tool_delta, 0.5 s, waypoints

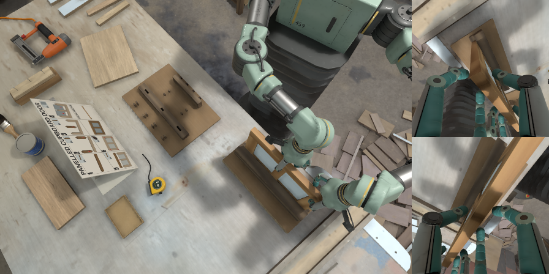R 242 872 220, -4 100 -7, 77 8 64, 50, tips 0 -34 147, 28 17 147, -28 17 147. L 334 875 109, -12 99 12, -76 -1 -65, 49, tips 0 33 147, 28 -16 147, -28 -16 146. Base. Camera 1157, -4 94 34, 100 4 0

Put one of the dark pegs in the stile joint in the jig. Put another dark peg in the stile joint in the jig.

R511492447500500500498t500501500i500499500m500499500 L484501451500500500501t500499500i500500500m500500500 B500500500
